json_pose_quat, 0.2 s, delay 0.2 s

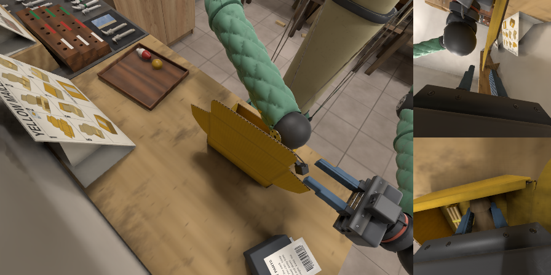R 705 215 21, 0 0 -100, 99 17 0, 38. L 767 310 266, 13 -99 0, 99 13 -8, 34. Base. Camera 1007 244 612, -33 -32 -89, -76 65 5
{"right": {"position": [0.705, 0.215, 0.021], "rotation": [0.001, -0.645, -0.764, -0.002], "gripper": 0.038}, "left": {"position": [0.767, 0.310, 0.266], "rotation": [0.510, 0.445, 0.550, -0.488], "gripper": 0.034}, "base": [0.000, 0.000, 0.000]}

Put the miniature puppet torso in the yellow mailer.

{"right": {"position": [0.705, 0.214, 0.021], "gripper": 0.048}, "left": {"rotation": [0.510, 0.446, 0.550, -0.488]}}
